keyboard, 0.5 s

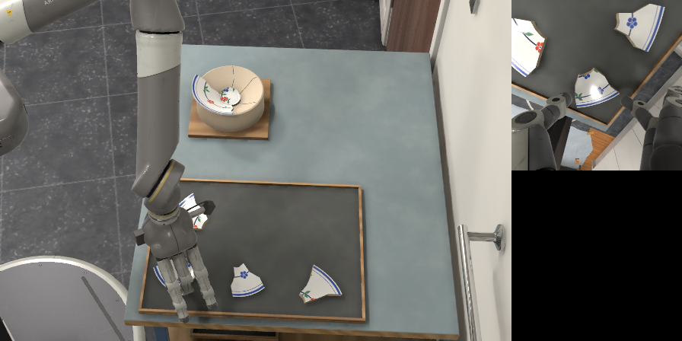R -165 1504 903, 4 100 -7, 44 -8 -89, 87, tips 0 -57 176, 30 121 160, 0 54 178, -30 124 157. Base. Camera 2359, 0 79 61, 100 0 0

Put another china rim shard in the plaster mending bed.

> d3 f12 w2 k1 x1
